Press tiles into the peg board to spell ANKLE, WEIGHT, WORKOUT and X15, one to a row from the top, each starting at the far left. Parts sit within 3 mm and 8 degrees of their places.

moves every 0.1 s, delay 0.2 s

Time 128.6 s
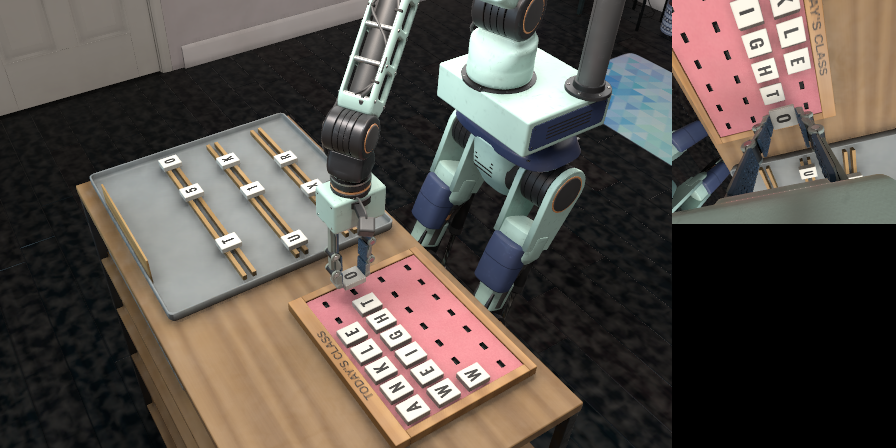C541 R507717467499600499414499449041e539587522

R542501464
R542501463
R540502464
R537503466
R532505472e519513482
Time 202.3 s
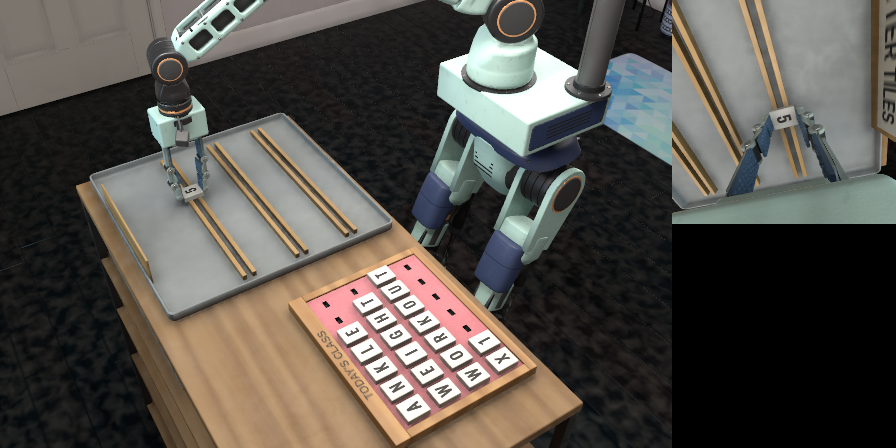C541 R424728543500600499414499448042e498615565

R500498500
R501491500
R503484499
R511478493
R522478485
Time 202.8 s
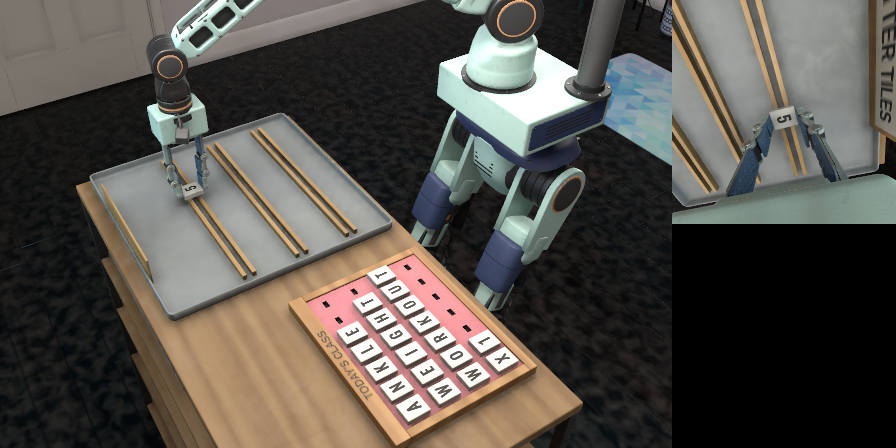C541 R425725543500600499414499448041e499614565

R532485476
R540494470
R543499468
R544499469
R545499470
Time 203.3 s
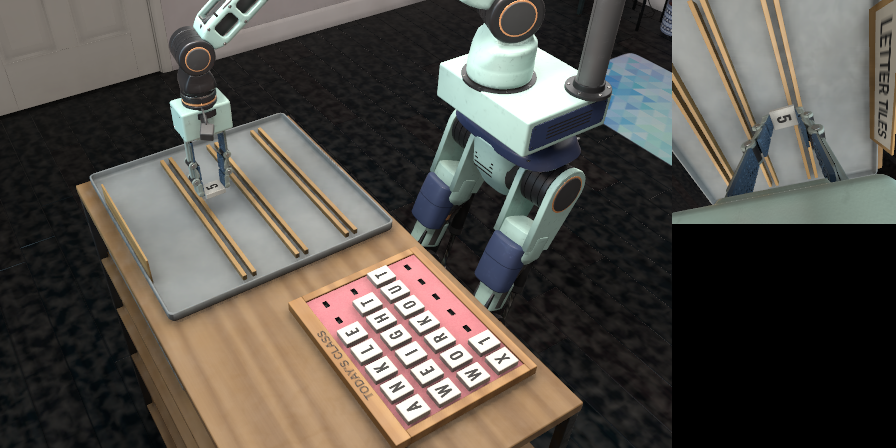C541 R440718531499600499414499448041e507600561

R545499469
R542500470
R543501469500501499500
R543500470
R544498470
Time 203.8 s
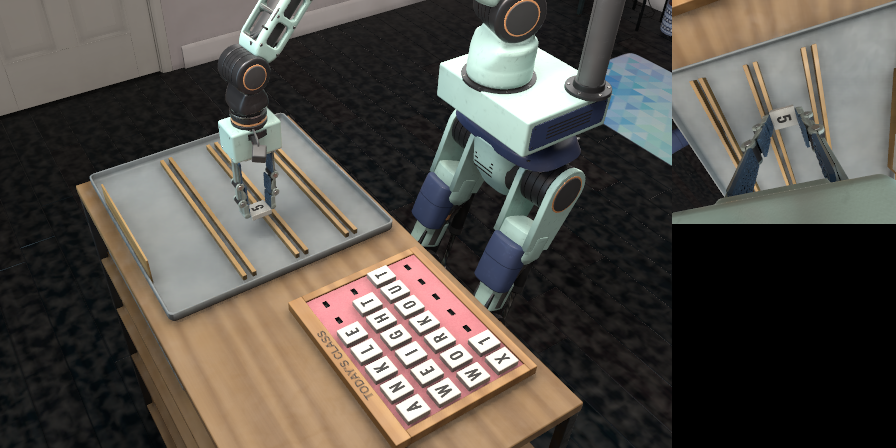C541 R464717514499600499414499449041e517589553

R545499469
R544500468
R544500468
R544500468e522494479
R544501469
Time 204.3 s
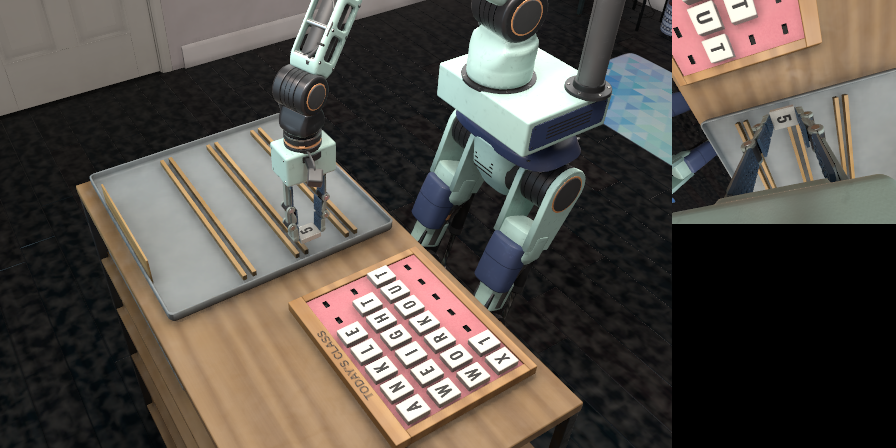C541 R488717497499600499414499449041e527583543

R544501468
R544500468
R544499469
R543499470
R543500471
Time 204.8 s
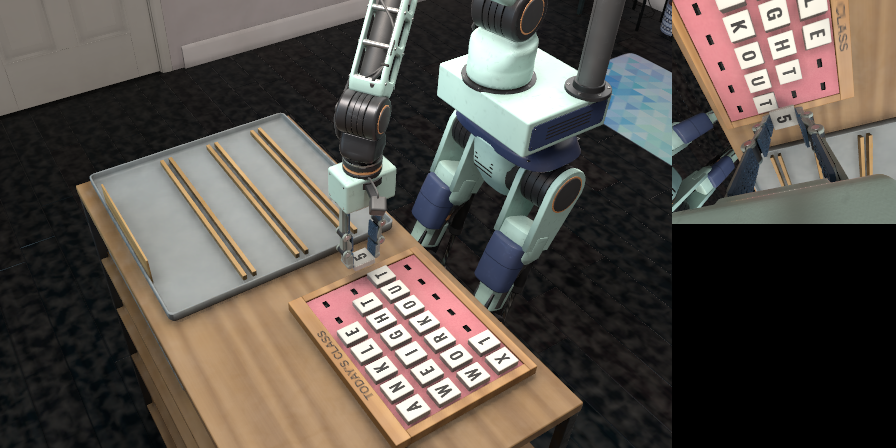C541 R512717479499600499414499449041e538581531

R544500470
R543500470
R544500469
R544501470
R540504473
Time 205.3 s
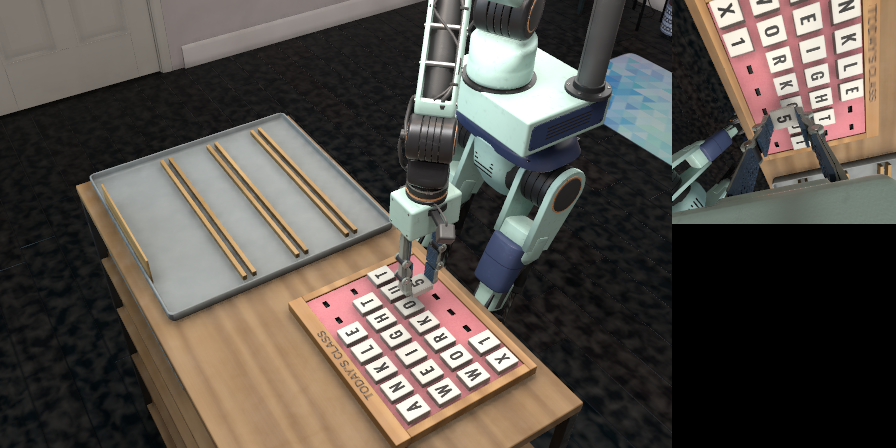C541 R535717463499600499414499449041e549582521

R531507478
R521509484
R513509491
R506505497
hold
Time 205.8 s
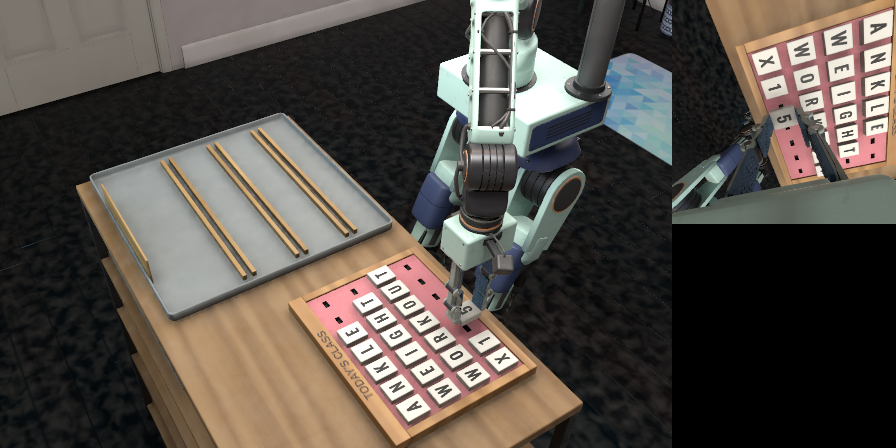C541 R552721450500600500414499449041e558587511

R500500500
R500500499
hold
hold
hold
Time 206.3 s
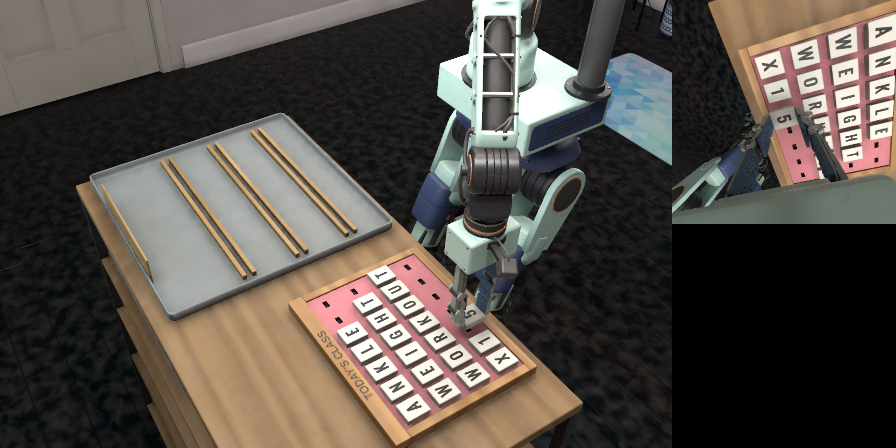C541 R553721450500600499414499449041e558587510

R499506500
R499512500
R500512499
R500510500
R500509501
R500509501
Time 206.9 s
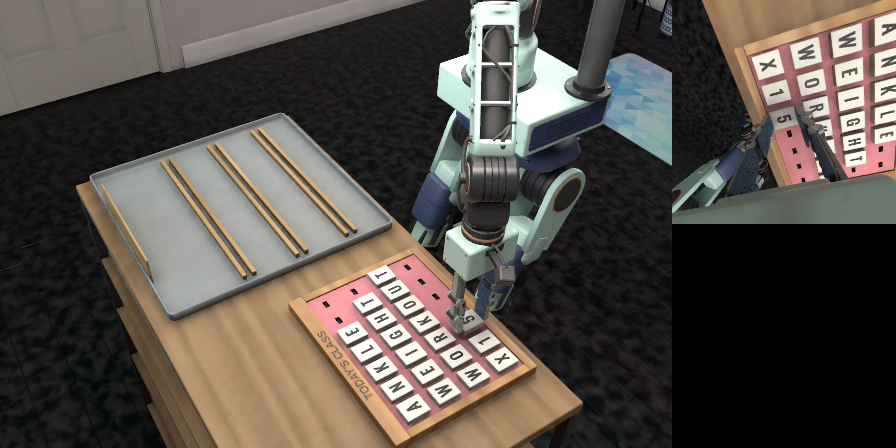C541 R553725450500600499414499449041e558590508

R500510501
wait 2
R501510502
R502509504
hold
R501508503
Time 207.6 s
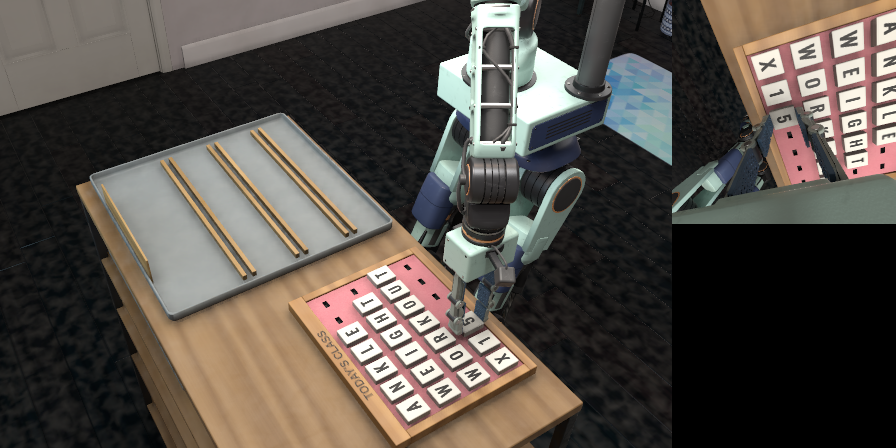C541 R553726450499600498414498449041e558590508

hold
hold
R501502502
R501502501501500500515
R501502501500500500506
hold
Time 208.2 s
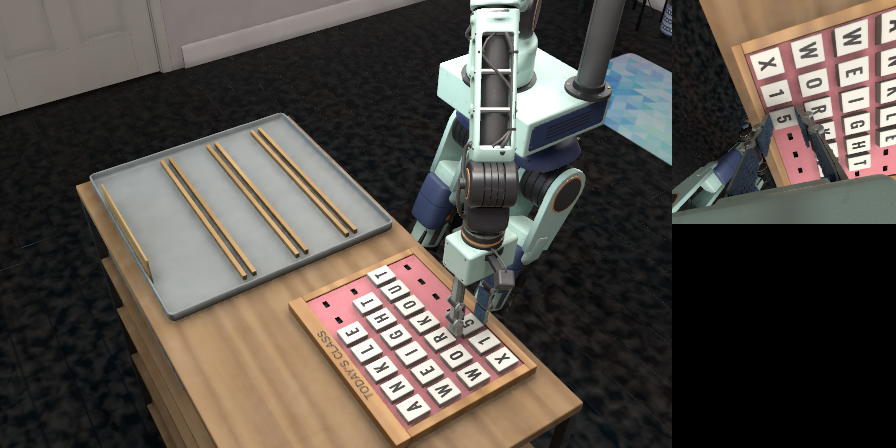C541 R553727450500600499414499449041e558591508

hold
R500499500
R501493500
R501486501500499500511
R501474503
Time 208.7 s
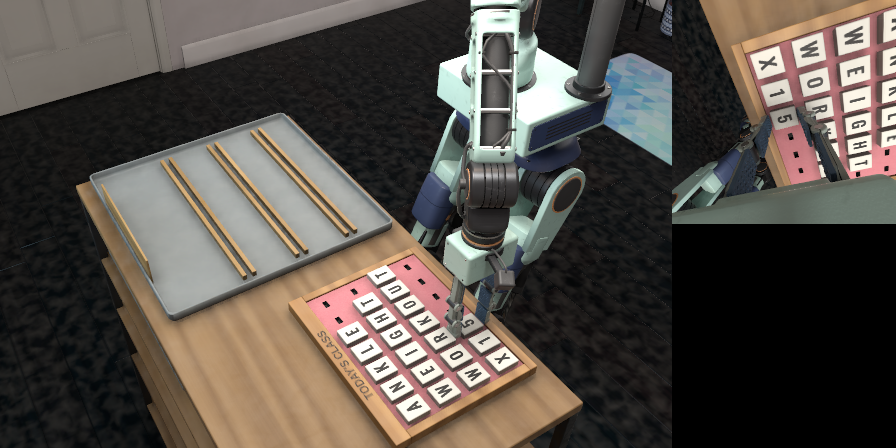C541 R553728450500600499414499449047e558591508

R502465506501500500540
R504457511501501500540
R507454516500500500540
R509456523500500500540
R510461527501500500540
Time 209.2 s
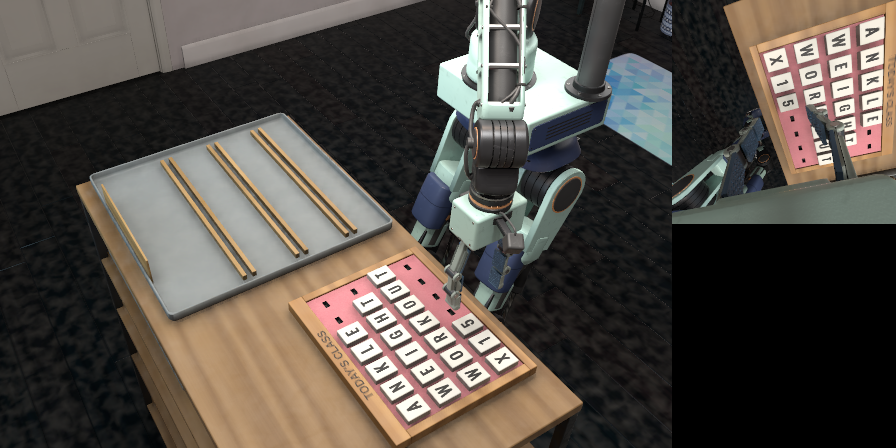C541 R555710454499600499414499449083e560581516

R509472524501500500534
R506482518
R503492510
hold
hold
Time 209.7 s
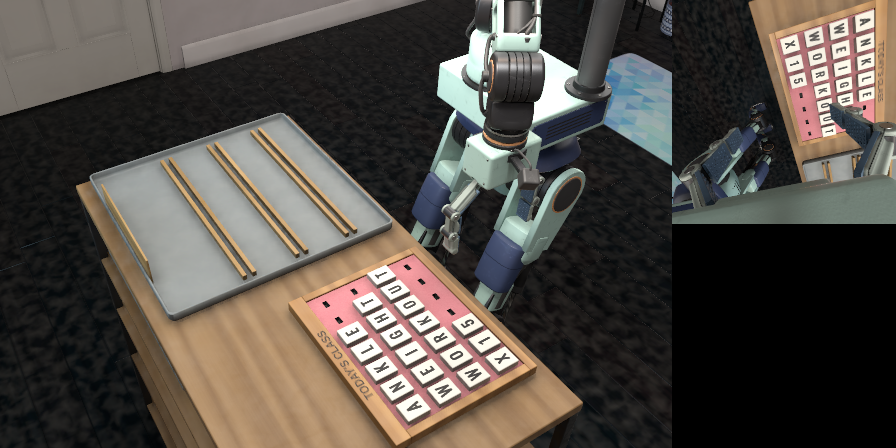C541 R559693466499600498414498449138e566568534

hold
hold
hold
hold
hold
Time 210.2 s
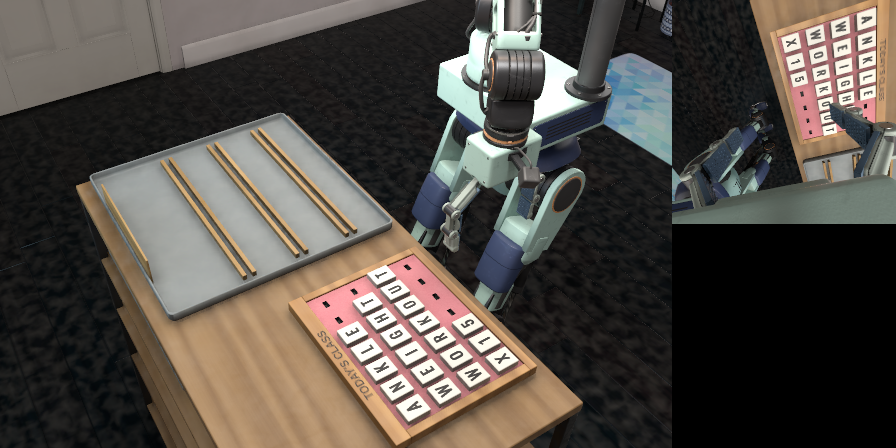C541 R559693466499600499414499449138e566568534

hold
hold
hold
hold
hold
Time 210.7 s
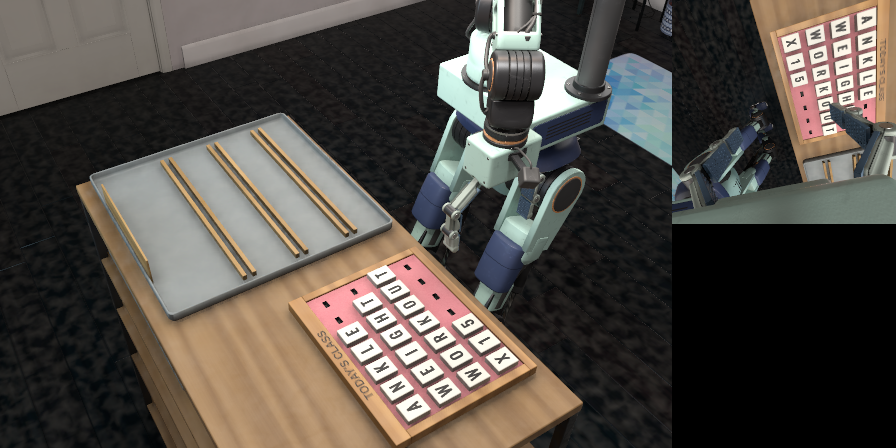C541 R559693466499600499414499449138e566568534

done
